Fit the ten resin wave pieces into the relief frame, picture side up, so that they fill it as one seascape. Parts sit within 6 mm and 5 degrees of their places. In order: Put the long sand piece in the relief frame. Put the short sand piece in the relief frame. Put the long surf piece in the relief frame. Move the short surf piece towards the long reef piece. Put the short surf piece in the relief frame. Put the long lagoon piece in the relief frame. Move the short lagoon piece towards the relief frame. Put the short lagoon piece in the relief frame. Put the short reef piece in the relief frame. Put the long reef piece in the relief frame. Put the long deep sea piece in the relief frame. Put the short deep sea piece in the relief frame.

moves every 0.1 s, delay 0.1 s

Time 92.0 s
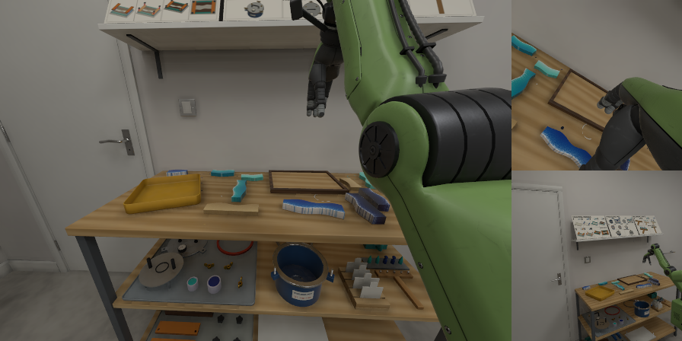C519 R535501359500600500514500599096t515488623i521606624m504606625r487607622e539508289 E508519

hold
R500499500
R500496500e500497500
R500492500e500493501
R500489500e500490501
R500486500e500486500
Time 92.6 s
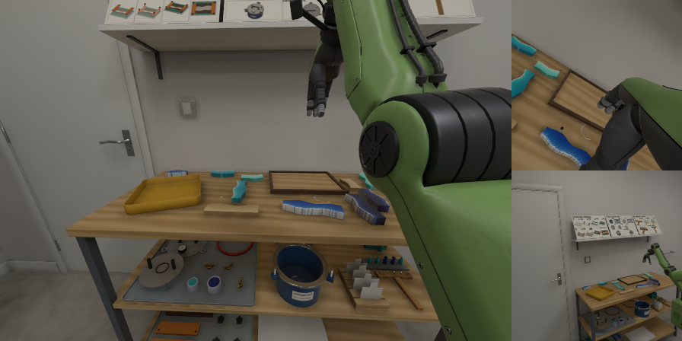C519 R535501359500600500514500599096t515488623i521606624m504606625r487607622e539508289 E508519

R500483500e500483500
R500479500e500477498
R500475500e499472494
R500472500e498467491
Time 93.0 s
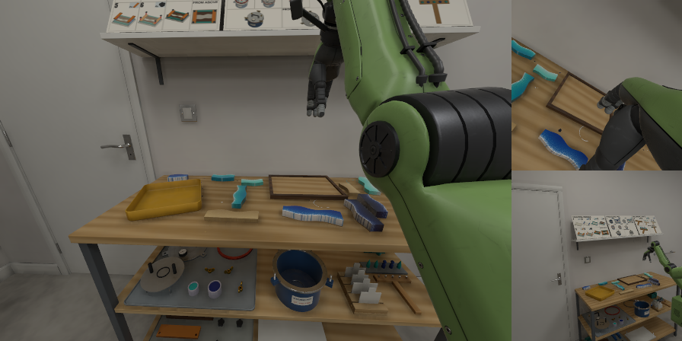C519 R535501359500600500515500599096t515488623i521606624m504606625r487607622e539508289 E508519

R500471500e498467491
R499473501e499472495
R499475501e500475499
R500475501e500476499
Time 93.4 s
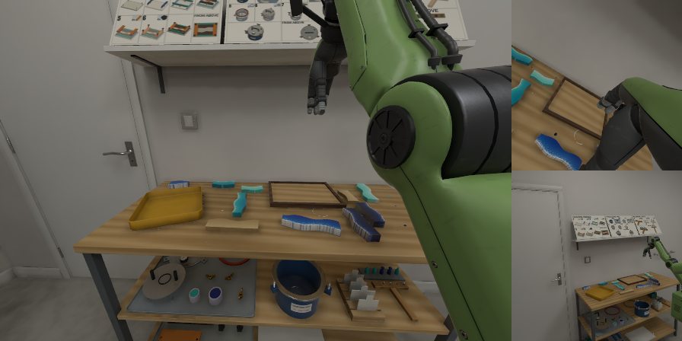C519 R535499359501600500515500599096t515488623i521606624m504606625r487607622e539505286 E508519

R500476501e500476500
R500474500e500475499
R500475501e500476499
R500475501e500476499
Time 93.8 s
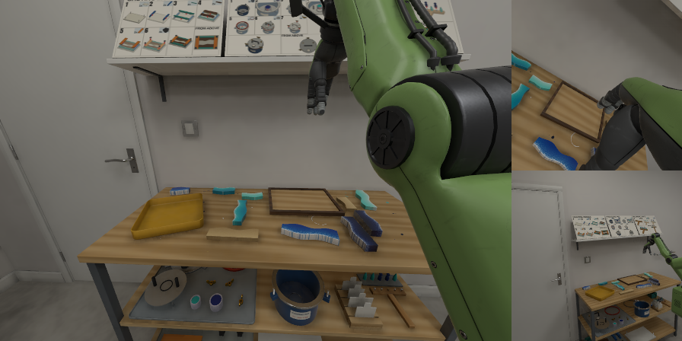C519 R535499359501600500515500599096t515488623i521606624m504606625r487607622e539505286 E508519

R500475501e500476500
R500475501e500476499
R500475500e500475499
R500474500e500475499
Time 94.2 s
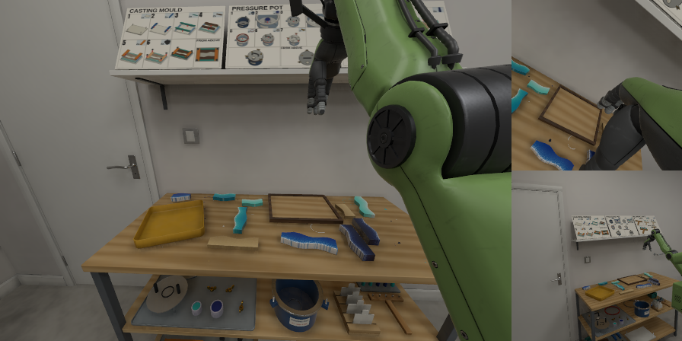C519 R535499359501600500515499599096t515488623i521606624m504606625r487607622e539505286 E508519

R500475500e500477501
R499476501e500477501
R499476501e500476500
R499475501e500475498
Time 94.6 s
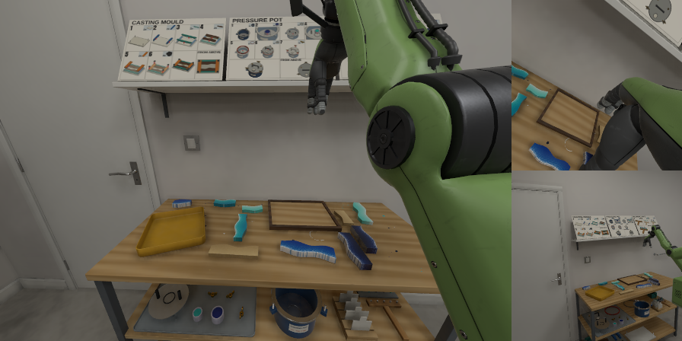C519 R535499359501600500515500599096t515488623i521606624m504606625r487607622e539505286 E508519

R500474500e500475498
R500474500e500475499
R500475501e500476499
R500475501e500477500
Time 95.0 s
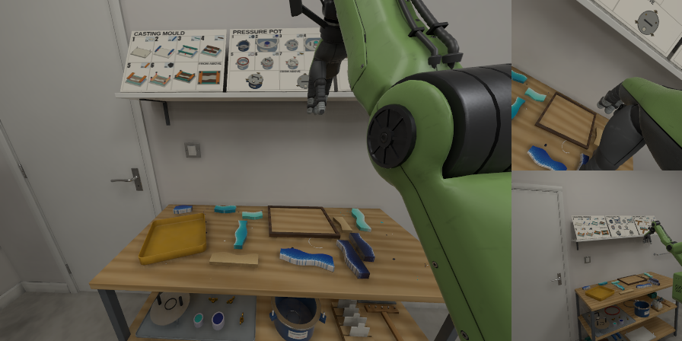C519 R535499359501600500515500599096t515488623i521606624m504606625r487607622e539505286 E508519

R500476501e500477501
R500475500e500476499
R500475500e500476500
R500475500e500476500
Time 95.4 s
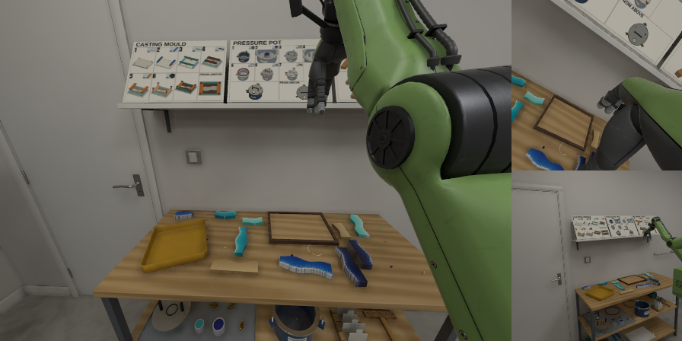C519 R535499359501600500515500599096t515488623i521606624m504606625r487607622e539505286 E508519

R500476501e500477501
R500475501e500476499
R500475501e500476499
R500474500e500475499
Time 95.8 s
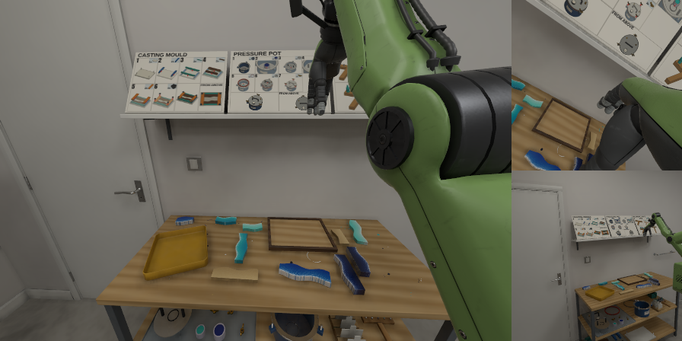C519 R535500359501600500515500599096t515488623i521606624m504606625r487607622e539505286 E508519

R500474500e500475499
R499476500e500477500
R499478501e501482505
R500482501e502490512
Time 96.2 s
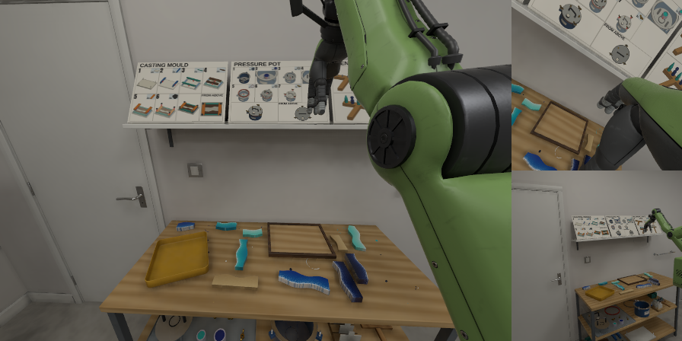C519 R535499359501600500515500599096t515488623i521606624m504606625r487607622e539505286 E508519

R500486501e502492509
R500490500e501492504
R500493499e500494500
hold
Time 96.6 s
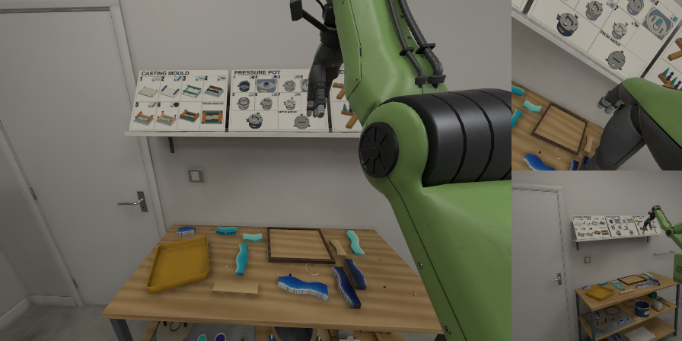C519 R535501359500600500514500599096t515488623i521606624m504606625r487607622e539508289 E508519

hold
hold
hold
hold
